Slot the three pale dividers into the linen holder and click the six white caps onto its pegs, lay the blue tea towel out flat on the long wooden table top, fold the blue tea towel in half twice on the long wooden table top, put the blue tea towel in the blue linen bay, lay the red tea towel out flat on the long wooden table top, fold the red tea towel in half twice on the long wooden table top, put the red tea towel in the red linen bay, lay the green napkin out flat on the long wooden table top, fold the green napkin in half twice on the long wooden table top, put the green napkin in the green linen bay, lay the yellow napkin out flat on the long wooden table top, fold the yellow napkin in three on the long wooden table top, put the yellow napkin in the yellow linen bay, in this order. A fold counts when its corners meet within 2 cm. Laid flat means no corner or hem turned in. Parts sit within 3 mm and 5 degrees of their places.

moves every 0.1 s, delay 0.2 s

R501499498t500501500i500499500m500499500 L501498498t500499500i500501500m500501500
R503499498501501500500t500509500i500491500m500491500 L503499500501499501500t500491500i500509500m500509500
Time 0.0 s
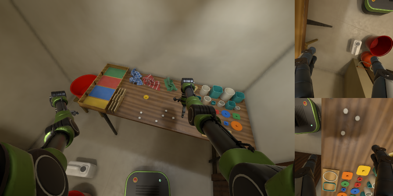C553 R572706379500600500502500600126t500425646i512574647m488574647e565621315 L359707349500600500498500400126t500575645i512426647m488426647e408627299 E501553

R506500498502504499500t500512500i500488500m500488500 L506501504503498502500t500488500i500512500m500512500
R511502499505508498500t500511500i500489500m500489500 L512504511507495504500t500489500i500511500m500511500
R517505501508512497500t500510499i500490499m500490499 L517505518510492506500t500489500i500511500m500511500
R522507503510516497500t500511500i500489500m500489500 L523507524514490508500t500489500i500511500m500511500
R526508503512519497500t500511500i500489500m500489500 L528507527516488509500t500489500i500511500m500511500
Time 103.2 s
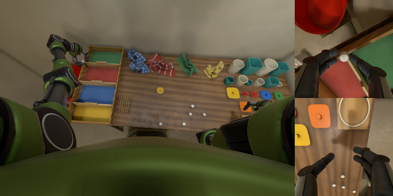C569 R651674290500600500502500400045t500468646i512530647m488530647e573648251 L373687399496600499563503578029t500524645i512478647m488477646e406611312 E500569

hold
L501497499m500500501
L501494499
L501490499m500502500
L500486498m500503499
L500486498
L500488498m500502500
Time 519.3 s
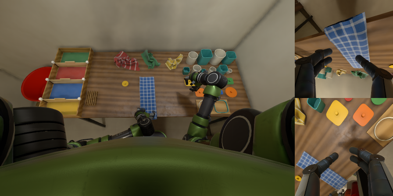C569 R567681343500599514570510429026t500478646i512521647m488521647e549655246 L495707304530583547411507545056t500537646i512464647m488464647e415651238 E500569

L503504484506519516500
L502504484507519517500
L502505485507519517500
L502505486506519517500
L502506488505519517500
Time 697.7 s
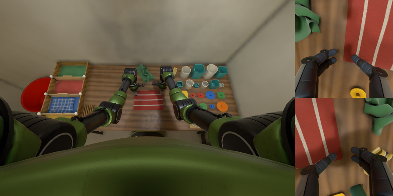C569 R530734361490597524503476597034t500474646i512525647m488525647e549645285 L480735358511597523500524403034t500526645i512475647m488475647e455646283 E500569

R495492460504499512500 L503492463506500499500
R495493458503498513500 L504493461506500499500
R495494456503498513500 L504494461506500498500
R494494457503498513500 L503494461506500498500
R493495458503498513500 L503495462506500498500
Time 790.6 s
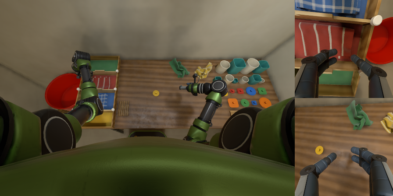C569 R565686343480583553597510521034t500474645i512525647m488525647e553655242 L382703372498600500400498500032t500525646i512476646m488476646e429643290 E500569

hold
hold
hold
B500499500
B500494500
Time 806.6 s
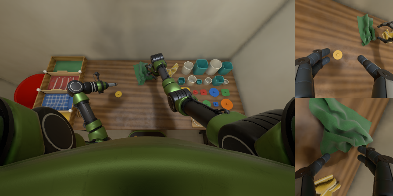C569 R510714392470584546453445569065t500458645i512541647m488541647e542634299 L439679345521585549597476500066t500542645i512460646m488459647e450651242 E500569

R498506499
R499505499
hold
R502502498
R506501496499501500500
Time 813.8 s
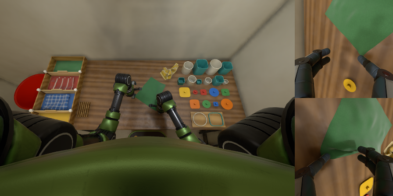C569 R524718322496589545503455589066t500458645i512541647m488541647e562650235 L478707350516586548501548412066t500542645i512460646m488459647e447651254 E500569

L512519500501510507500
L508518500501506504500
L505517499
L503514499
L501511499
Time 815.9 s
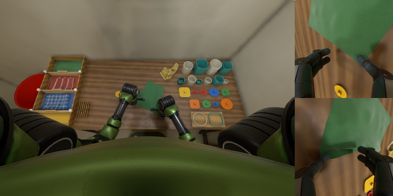C569 R519722313494589546502454589066t500457645i512541647m488541647e559653227 L473723334513587547487548413064t500540646i512460646m488459647e438656244 E500569

R504502481501500502500 L496501465500497498500t500506500
R504502481t500494500 L496500465
R504502482 L496500464500497499500
R504502482500499501500 L497500464500497499500t500505500
R504502483t500494500 L497500464500497498500
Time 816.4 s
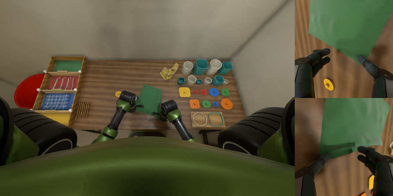C569 R520722307492588546503454589066t500458646i512541647m488541647e562651221 L471722321514587546491548413066t500542645i512460646m488459647e433654233 E500569

R504503483501499501500 L498500464499497498500
R504503483 L498500465
R504503482501500501500 L498500465499497499500t500503500
R503503481 L498500465500497498500t500502500
R503502481500500501500 L499501465
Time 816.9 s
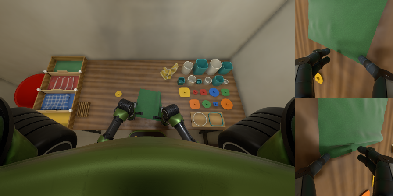C569 R522722301490588546502454589065t500458646i512541647m488541647e565649216 L470722308513588546495547412068t500544645i512460646m488459647e427652222 E500569

R503502480500499501500 L499501466500497498500t500501500
R503502478501499502500 L499501466t500500501
R502502476 L499500466499497498500
R502502474 L499500467499497498500t500501500
R501503473500500501500t500493500 L499501469499497498500t500501500
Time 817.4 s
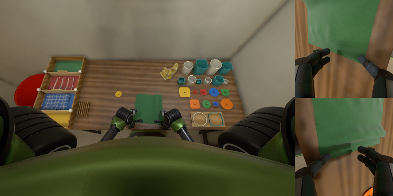C569 R522722293489588547503453588065t500458646i512541647m488541647e570646211 L470722295513587547499547412066t500543646i512460646m488459647e419647214 E500569

R501503476500500501500 L500501475
R501503481 L500501482500498499500
R501502488 L500500489500499499500
hold
Rt500492500
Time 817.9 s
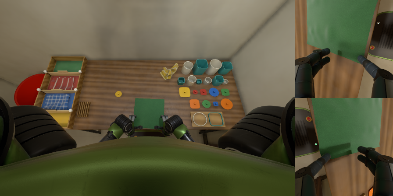C569 R523722285488588547503453588065t500459645i512541647m488541647e577642207 L470722285513587547503547412066t500542646i512460646m488459647e410643211 E500569

Lt500501499
hold
hold
hold
Lt500499500
L500500501
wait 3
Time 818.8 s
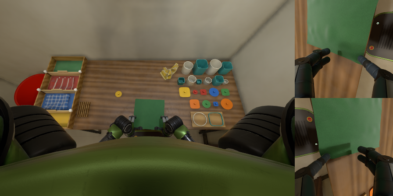C569 R523722284487588547503453588066t500458645i512541647m488541647e579641207 L470722284514587547503547412066t500542645i512460646m488459647e408642210 E500569

hold
R501498499e501494499 L501496500e500496501
R501490499e501486499 L501487500e500487501
R501479499e501477499 L500477500e500478500
R500469500t500501500e501471499 L500469500e500472499
R500465500t500505500e501469498 L500466500e500470499
R500466500t500506500e501469499 L500466500e500470500
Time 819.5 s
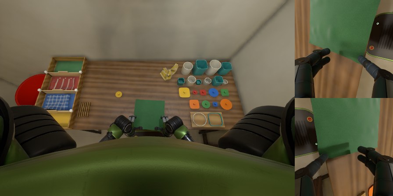C569 R523722284487588547503453588072t500452645i512541647m488541647e579640207 L470721285514587547503547412066t500542645i512460646m488459647e408641210 E500569

R500469500e501470499 L500469500e500470500
R500475500e500471501 L500475500e501471501
hold
hold
hold
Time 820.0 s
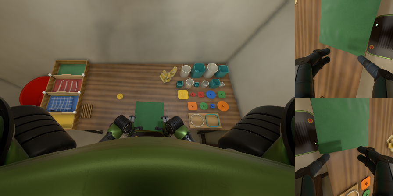C568 R530713284487587547503453588066t500457645i512541647m488541647e586633207 L477713285514587547503547412066t500542645i512460646m488459647e416634210 E500569

hold
hold
hold
R498501512
R497503525
R495506541
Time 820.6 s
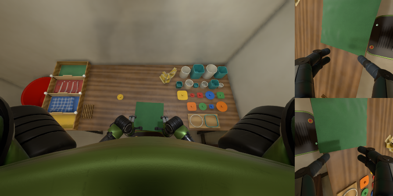C569 R529721284488587547504453588066t500457645i512541647m488541647e584640206 L475721285514587547503547412066t500542645i512460646m488459647e414641211 E500569

R494508552499500501500
R494509558
R494509561
R494510562499500500500
R493511562
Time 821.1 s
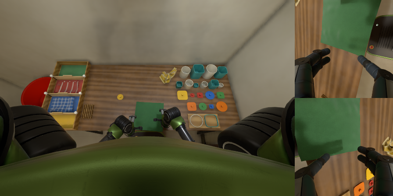C569 R526724300487588546504454589066t500457645i512541647m488541647e572646213 L475721285514587547503547412066t500542645i512460646m488459647e414641211 E500569

R494511562499500500500
R494512561499500500500
R496513554
R497515545
R498517534
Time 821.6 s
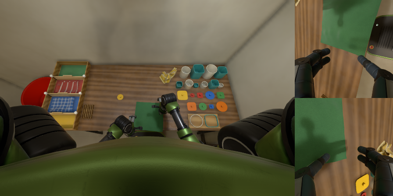C569 R524728324486588545504455589066t500457645i512541647m488541647e560653233 L475721285514587547503547412066t500542645i512460646m488459647e414641210 E500569

R498519525
R499518516
R499516509
R500512504500500500500
R500509501
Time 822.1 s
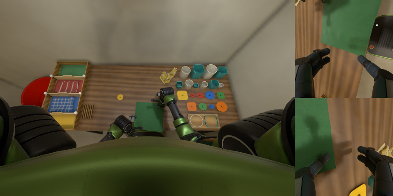C569 R523735336487588545504455589066t500457645i512541647m488541647e555654247 L475721285514587546503547412066t500542645i512460646m488459647e414641210 E500569

R500505501
R500502502
R500501505
R500501508
R501501510
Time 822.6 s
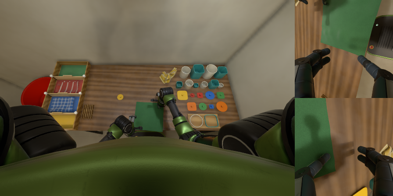C569 R523738337487589544504456590066t500458645i512541647m488541647e554654250 L475721285514587547503547412066t500542645i512460646m488459647e414641210 E500569

R501501510
R501501509
R500500507
R500497503
R500493500
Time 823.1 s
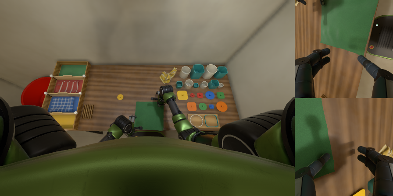C569 R523738340486589544504456590065t500458645i512541647m488541647e553654253 L475721285514587547503547412066t500542645i512460646m488459647e414641210 E500569

R500488494
R500483486
R501480475
R502478466
R503478460
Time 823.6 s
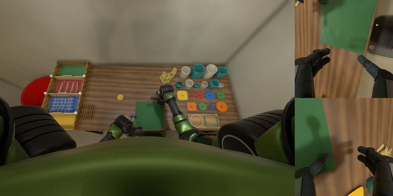C569 R526735338487589545505456590066t500458645i512541647m488541647e555654250 L477721285515587546502546411066t500542645i512460646m488459647e415641211 E500569

R504478459
R503481463
R502484470
R501489480
hold
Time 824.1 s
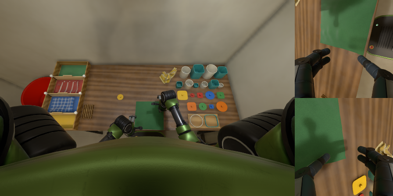C569 R524726325487588545504456589066t500458645i512541647m488541647e558654237 L475721285514587547503547412066t500542645i512460646m488459647e414641210 E500569

hold
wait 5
R500500500
hold
hold
hold
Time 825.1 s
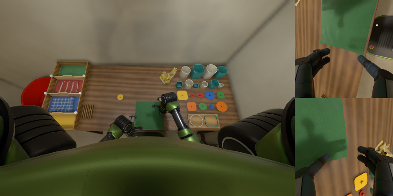C569 R524724321487589544504456590066t500458645i512541647m488541647e560653232 L475721285514587546503547412066t500542645i512460646m488459647e414641210 E500569

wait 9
R500501491t500505500i500495500m500495500 L501501498t500499500i500501500m500501500
R500502481 L501503497t500492500i500506500m500506500
R501503467t500501500i500499500m500499500 L502506495t500496500i500503500m500503500
R501503456501500500500t500506499i500495499m500495499 L503509493t500493500i500505500m500505500
R502504449502500500500t500501500i500499500m500499500 L504511491t500485497i500512498m500512498
R502504445t500505500i500496500m500496500 L504511491t500500501i500501500m500501500
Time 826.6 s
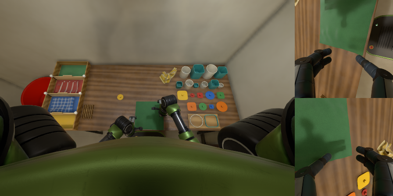C569 R524725315487589544504456590059t500461645i512538647m488537647e562652228 L476722284514587546503547412057t500537645i512463646m488463647e413641211 E500569

R503505444t500499500i500501500m500501500 L504511491t500504501
R503505444501500500500t500499500 L504511491
R503507445i500501500 L504513491
R503511447502500501500 L504516490
R502518451 L505522489
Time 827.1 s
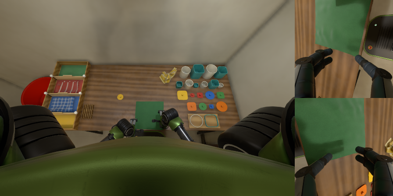C569 R525727295487588546504454589055t500463645i512536646m488536646e573647215 L477726281514587547503547412054t500536646i512465646m488465647e410641214 E500569

R502526456 L505527487
R502532466 L504532489
R501534477 L502533492
R500531486 L501531496
R499526493 L501527498
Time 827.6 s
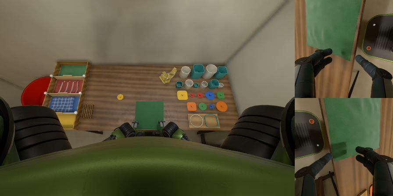C569 R525735278487587548504452588056t500463645i512536646m488536646e590641215 L479736277514587547503547412055t500537646i512465646m488464647e407642220 E500569

R499520496 L501521498
R499516498 L500516498
R499512499 L500512499
R500509500 L500509499
R501506499 L500506499
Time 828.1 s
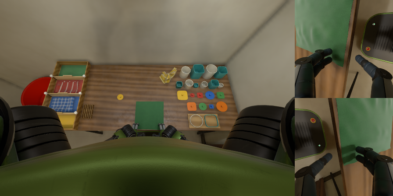C569 R525745275487587548504452588056t500463645i512536646m488536646e591642219 L479745276514587547503547412055t500537646i512465646m488464647e409644224 E500569

R501504497 L500504497
R501502494 L500502494
R501501492 L501501491
R502500491 L501500489
R502499490 L501500488
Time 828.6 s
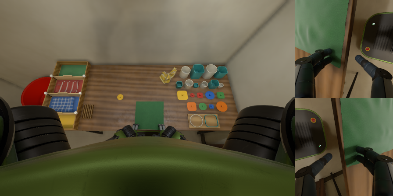C569 R525747274486587548504452588056t500463645i512536646m488536646e591643220 L479747275514587547503547412055t500537646i512465646m488464647e409644225 E500569

R502499490 L501500487
R502499490 L502500487
R502500491 L502500489
R501500493 L502500492
R501500495
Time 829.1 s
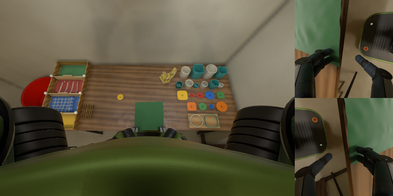C569 R526747270486587548504452588056t500463645i512536646m488536646e595642223 L480747270514587547503547412055t500537646i512465646m488464647e405644229 E500569

hold
hold
hold
hold
R500497501 L500497501
R500495503 L501495502
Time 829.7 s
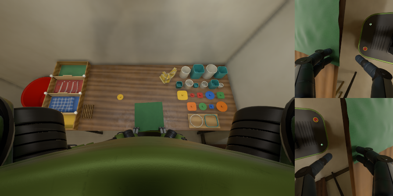C569 R526747268486587548504452588056t500463645i512536646m488536646e598641225 L480747268514587547503547412055t500537646i512465646m488464647e404644232 E500569

R500495507 L501494504
R501497511 L500496506
R501499514 L500498507
R501500515 L500500507
R500502512 L501502506
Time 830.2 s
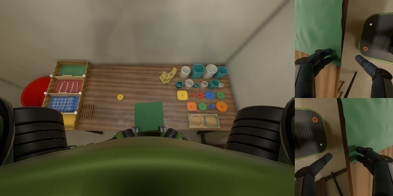C569 R526745271486587548504453588056t500463645i512536646m488536646e596641222 L480746269514587546503546412055t500537646i512465646m488464647e404644231 E500569

R500504508 L501504504
R500506505 L501505502
R500506502 L501505501
R500504499 L500504499
R500502496 L499503498
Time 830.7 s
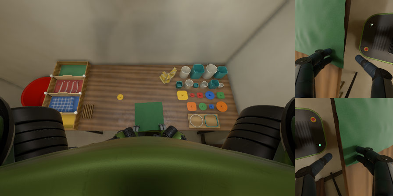C569 R527747274486587548504453588056t500463645i512536646m488536646e590642218 L481747271514587547503547412055t500537646i512465646m488464647e407644229 E500569

R500501492 L499501496
R500501490 L499501495
R500500488m500497500 L500500494m500502500
R499500488 L500500494m500503500
R499501488 L500500494m500504500
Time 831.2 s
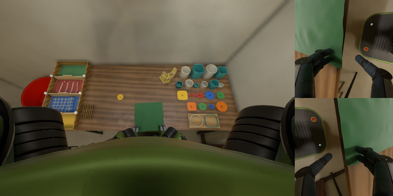C569 R527747272487587548504452588057t500463645i512536646m488538646e592642220 L480748270514587547503547412056t500537646i512465646m488462647e406644230 E500569

R499501489m500496500 L499500495
Lm500504500
Rm500495500 Lm500504500
Rm500494500 Lm500504500
Lm500505500
